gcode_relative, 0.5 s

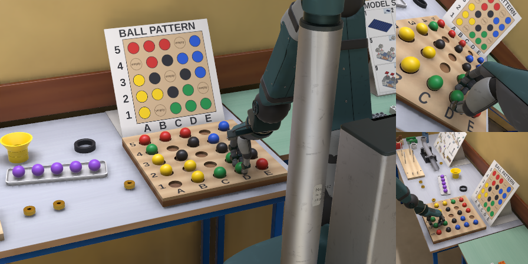R 501 -56 804, 3 -1 -100, 99 -16 3, 24, tips 15 27 125, 24 66 126, 6 66 125. Base. Camera -686 645 1570, 80 -40 -44, -44 -90 1

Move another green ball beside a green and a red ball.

G91 G1 X-0.1 Y-0.2 Z6.1 A0.0 B0.0 C0.0 S40.9
M100 (thumb) -1.2 -16.8 2.1
M100 (index) 0.6 14.9 1.5
M100 (middle) 0.1 12.4 0.6
